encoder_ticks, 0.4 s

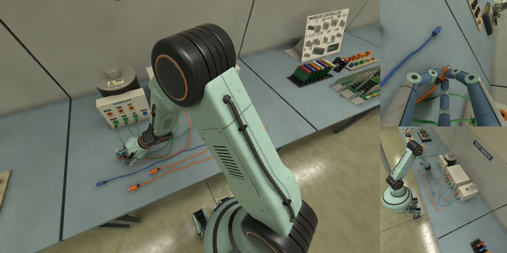R joints -24 34 121 -69 -40 80, 397 362 56, 16 76 -63, 91 13 39, 12, tips 0 -14 147, 9 6 145, -13 11 148. Torso joints 280. Base. Head -22 55. Camera 39 183 669, 53 -22 -82, -38 -93 0
1777,2440,3425,1265,1594,2955,12,0,-14,147,9,6,145,-13,11,148,280,0,0,2048,1797,2675

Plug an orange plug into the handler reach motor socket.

1708,2401,3427,1532,1668,2903,1,0,-6,144,7,4,143,-4,2,143,280,0,0,2048,1797,2674
